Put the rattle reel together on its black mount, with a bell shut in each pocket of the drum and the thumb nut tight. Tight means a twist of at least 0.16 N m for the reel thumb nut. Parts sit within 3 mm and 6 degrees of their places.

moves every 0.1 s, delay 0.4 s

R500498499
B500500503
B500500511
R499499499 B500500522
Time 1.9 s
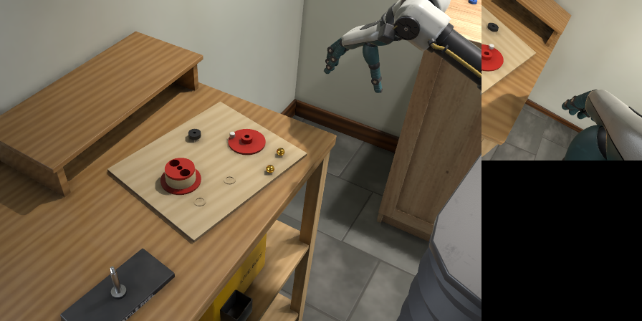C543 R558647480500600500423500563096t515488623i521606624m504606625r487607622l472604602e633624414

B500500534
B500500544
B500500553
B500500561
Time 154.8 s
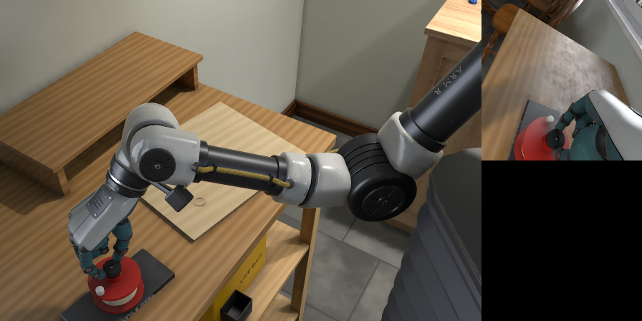C543 R450656367500600500419500442008t507532624i517564625m507545569r491541562l479539557e546621380

Ri500505500
hold
hold
hold
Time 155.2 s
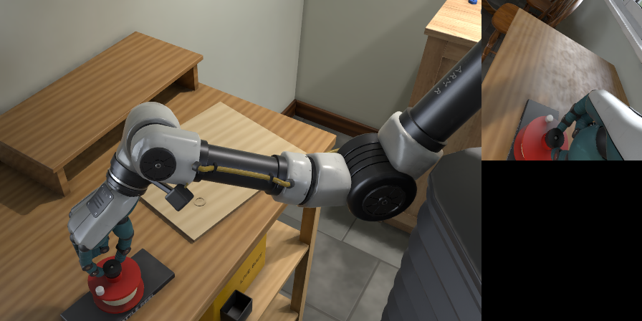C543 R451656367500600500419500442014t513527625i515567625m507545569r491541562l479539557e546621380

hold
Rm499500502r500500502l500500501
Rt501499499r499500502l500500502
Rt501498499i500502500
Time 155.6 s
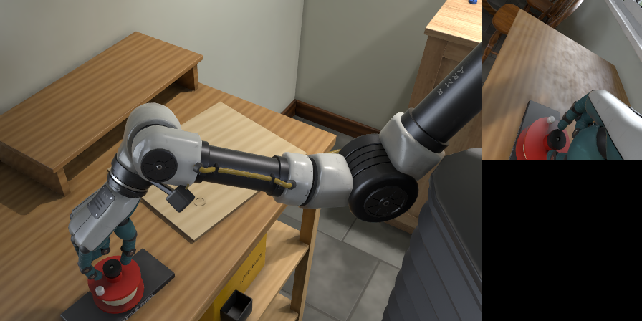C543 R451656367500600500418500442018t514524625i515570625m507545569r491541562l479539557e546621380

Rm500500502r499500502l500500502
R501499499t500498500m500500502
hold
Rm500500502r500499501
R502499499
Rm500499501
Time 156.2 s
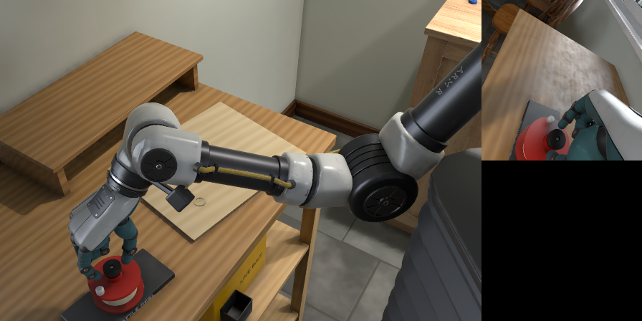C543 R451656367500600500418500442021t515522624i515572625m506544572r490541565l479539559e546621380

R501499499m500499501
R501499499
R501500499
hold
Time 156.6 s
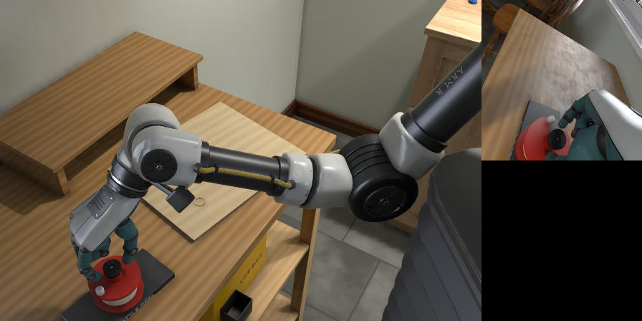C543 R451656367500600500418500442022t515521624i515572625m506544574r490540566l478539560e547622380

hold
hold
R501499500
hold
R501500499
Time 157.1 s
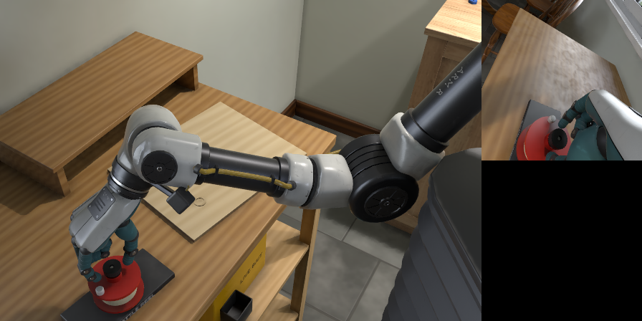C543 R451657367500600500418500442021t515521624i515572625m506543574r490540566l478539560e547622380

hold
R501499499
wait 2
R501497499
hold
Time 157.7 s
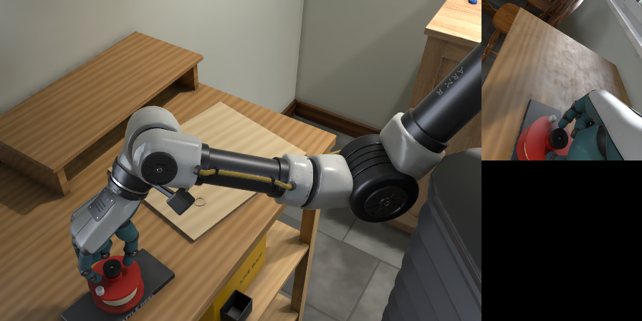C543 R451657367500600500418500442021t515521624i515572625m506543574r490540566l478539560e547622380

R501496499
R501496499
R501496499
R501496499
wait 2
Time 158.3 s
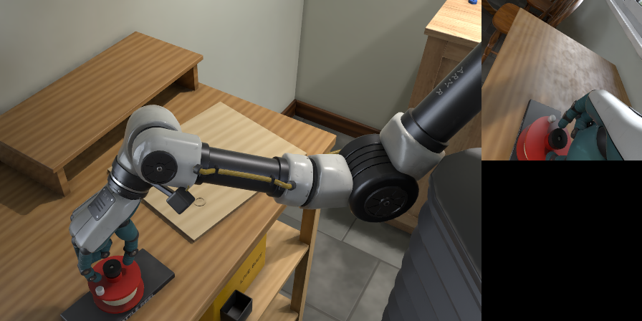C543 R451656367500600500418500442021t515521624i515572625m506543574r490540566l478539560e546621380

hold
Rt500505500i500495500
hold
Ri500495500
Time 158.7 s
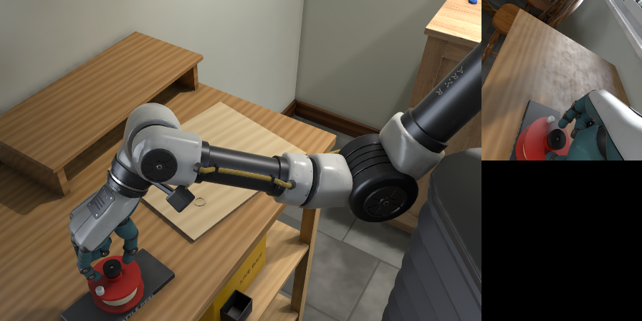C543 R451656367500600500418500442021t515521624i515572625m506543574r490540566l478539560e546621380

Rt500504500i500495500
Rt500504500i500495500
Rt500504500i500495500
Rt500502499i500497499
Rt501507498i501492497m500500498r500500498l500500498
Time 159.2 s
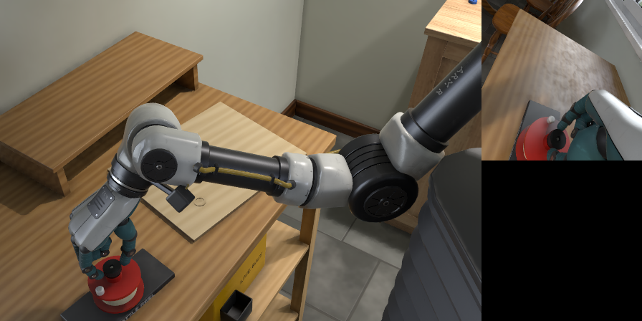C543 R451656367500600500418500442014t515526624i515567626m506543574r490540566l478539560e546621380

Rt501512497i501488496m500500497r500500497l501500497
Rt501512497i501487496
Ri502488497m500500497r500500497l501501497
Rt501512497m500500497r500500497
Rm500500497l500500498
Rm500500497r500500497l500500498
hold
Rm500500497r500501497l500501498
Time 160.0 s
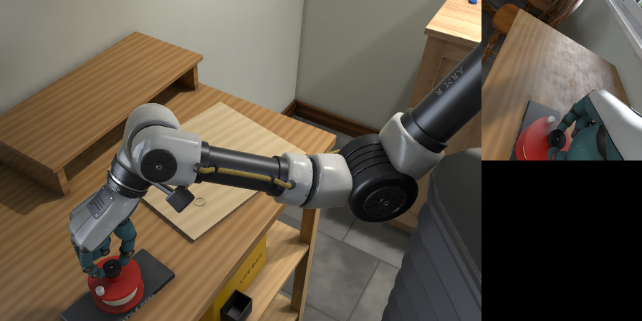C543 R451656367500600500418500442011t515528624i515565625m506543571r490540562l479540556e546621380

hold
Rm500500497r500501498l500501498
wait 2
Rt501506499i501494499
Rt500499500i500499500m500500501r500500501l500500501
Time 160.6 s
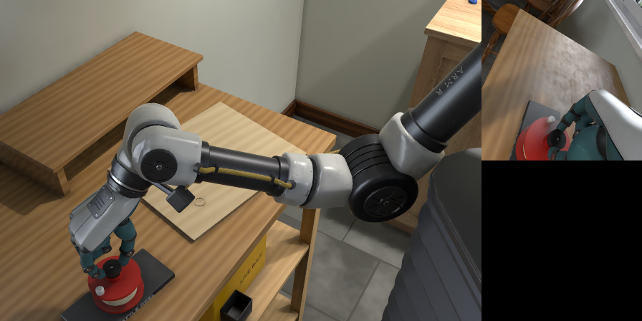C543 R451656367500600500418500442011t514528624i516565625m506544565r490541557l478541552e546621380

Rt500498500i500502500
Rt500496500i500504500
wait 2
Ri499502500m500500504r500500502l501498503
Rm500500506r500498503l500499503
Rm500500506r500499506l500500503
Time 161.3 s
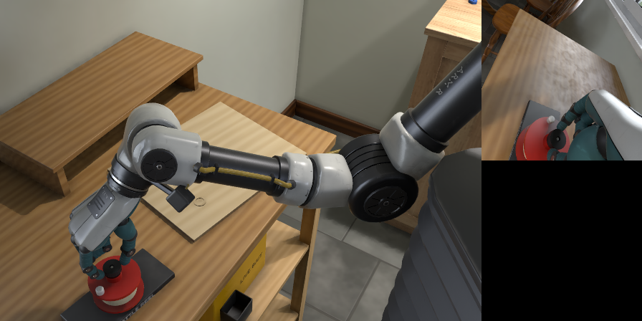C543 R451656367500600500418500442017t514524624i516569626m506544565r490541558l478541552e546621380

Rm500500502l501499504
Rm500500502
Rm500500502r500500502l501499503
Rr500500502
Rm500500502r500501501
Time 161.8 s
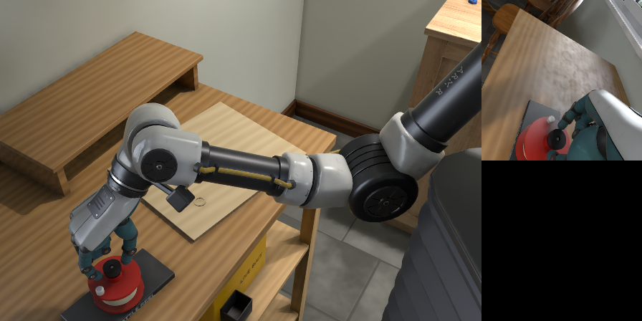C543 R451656367500600500418500442018t514524624i515571626m506543571r490539562l478540556e546621380

R501498499500498500500
R501498499500489500500
R501498499500480500500
R501499500500474500500
R500499500500473500500
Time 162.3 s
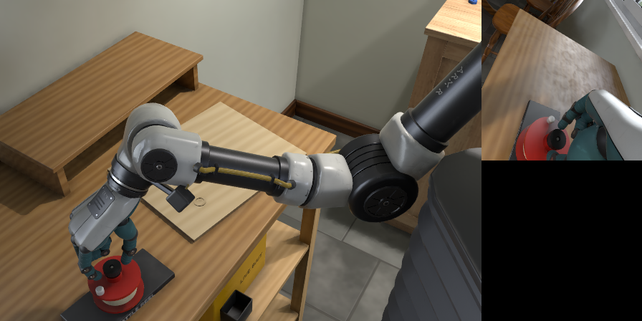C543 R451656367500600500419500442018t514523624i515571626m507543573r490540566l479539559e546621380

R500498500500473500500
R501497499500473500500
R501497499500474500500
R501498499499476500500
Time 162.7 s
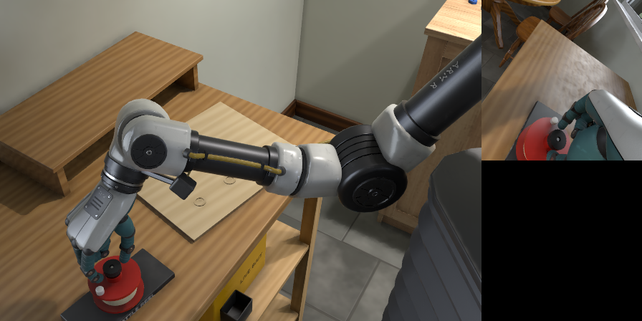C543 R451656367501600500439501421018t514523624i515571626m507543574r490540566l479539559e540618385

R501498499499478500500
R502498500500482500500
R502498500500490500500
R502498499
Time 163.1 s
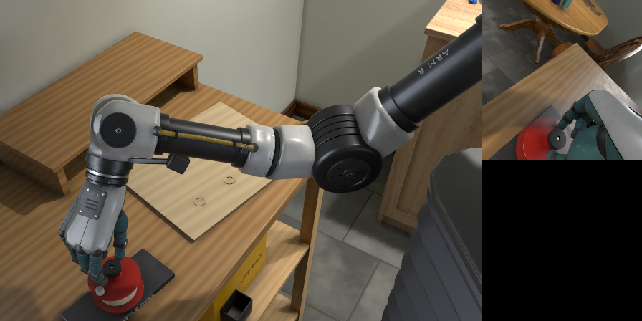C543 R451656367500600501472501404018t514523624i515571626m507543574r490540566l479539559e532611386

hold
hold
hold
hold
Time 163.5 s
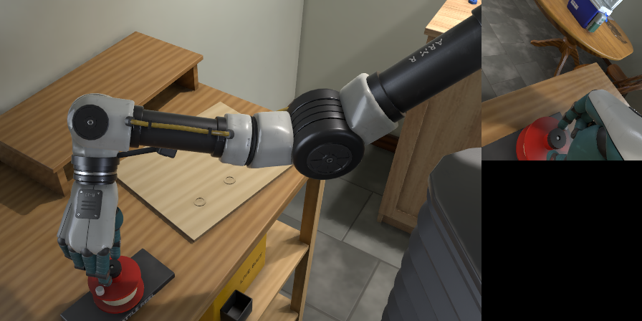C543 R451656367500600500492500400018t514523624i515571626m507543574r490540566l479539559e527607386

hold
Rt501505500i500494500
hold
Ri500494500
Rt500504500i500496499
Rt500503499i500494498
Rt501508498i502490497m500500498r500500498l500500498
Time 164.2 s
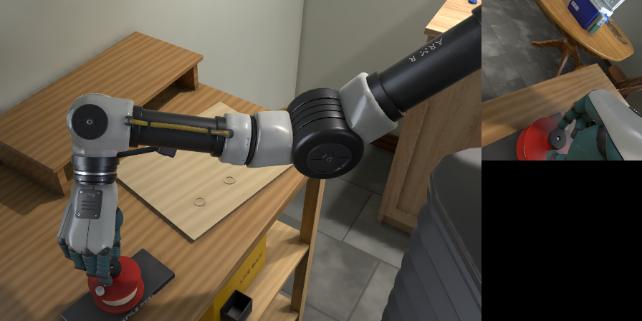C543 R451656367501600500492500400015t515526624i515568626m507543574r490540566l479539559e528607386

Rt501512497i502486496m500500497r500500497
Rt501512497m500500497l501500497
Rm500500497r500500497
Rm500500497r500500497l501501498
Rm500500497l500500498
Rm500500497r500500497l500500498
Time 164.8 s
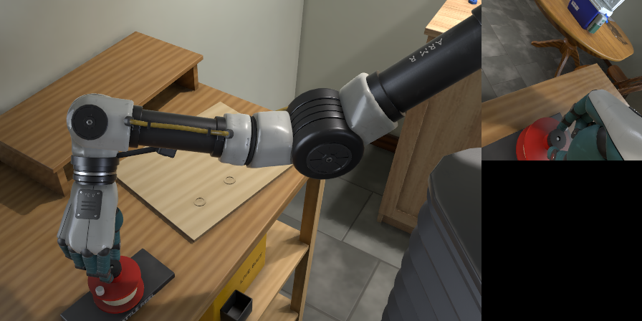C543 R451656367501600500492500400011t515528624i515564625m507543571r490540563l479539557e528607386

hold
Rm500500497r500501497l500501498
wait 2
Rm500501498r499501498l500501498
hold
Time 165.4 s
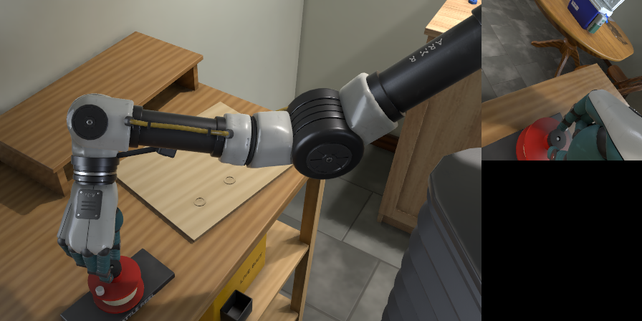C543 R451656367501600500492500400010t515528624i515565625m507543566r490541558l479540553e528607386

hold
R501498499501503500500m500501499r500502499
R501498499501509500500
R501498500500514500500
R501498500500516501500
R501498500500516501500
R501498499500516500500
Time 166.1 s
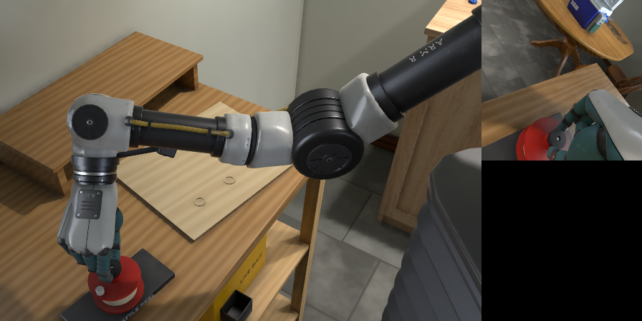C543 R451656367501600500489500401011t515528624i515565625m507545563r490543556l478541551e529608386

R501499499500517500500
R501498499500517500500t506511497
R501498499500517500500
R501499500501515500500
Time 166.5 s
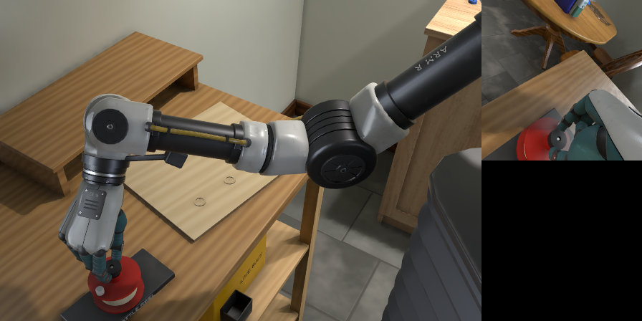C543 R451656367500600500470500405011t513529624i515565625m507545563r490543556l478541551e533612386

R501499499501510500500t508512497
R502499498500507500500
R503498498500506500500
R502498498500505500500
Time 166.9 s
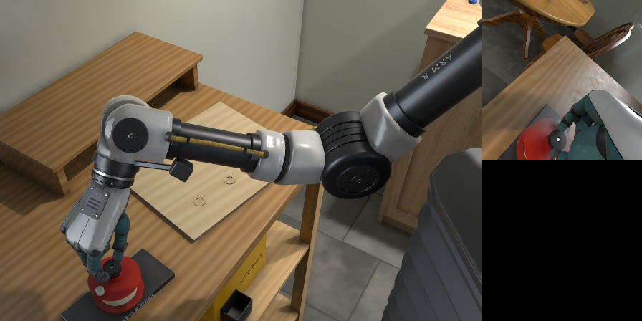C543 R451656367501600500446500416011t511529624i515564625m507545563r490543556l478541551e539617385

R501499498500505500500t509511498
R501499498500505500500
R502499498500506500500
R502499498500506500500
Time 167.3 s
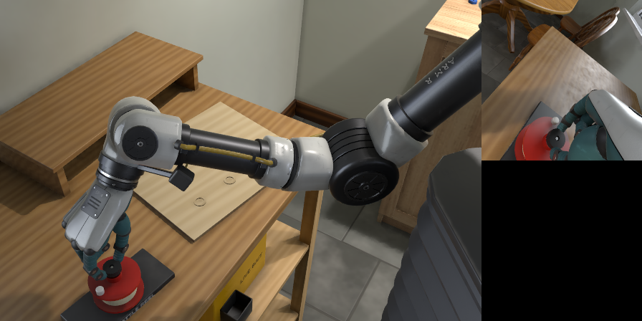C543 R451656367500600500438500422010t512529624i515564625m507545563r490543556l478541551e541618384

R502499498500505500500
R502499498500505500500
R501499498500505500500t509512497i501490497
R501499497500506499500
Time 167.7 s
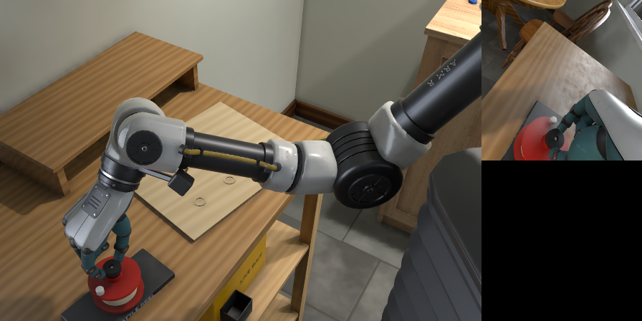C543 R450656367500600500432500427011t512528624i515563625m507545563r490543556l478541551e543619383

R502499497500506499500
R502499497500505500500
R502499497500505500500
R501499498500505500500
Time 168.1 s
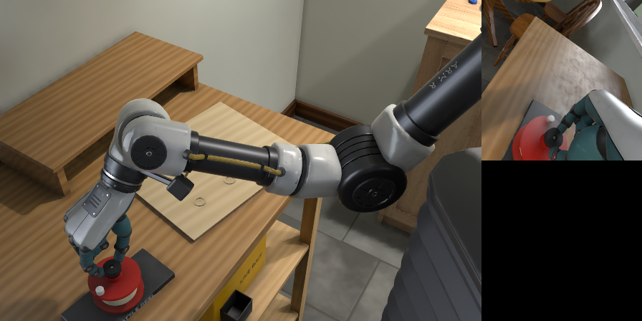C543 R450656368500600500427500432009t514529624i515562625m507545563r490543556l478541551e543620382

R501499498499505500500
R501499498499507500500
R502499497500511500500
R502499497500515499500t507511497
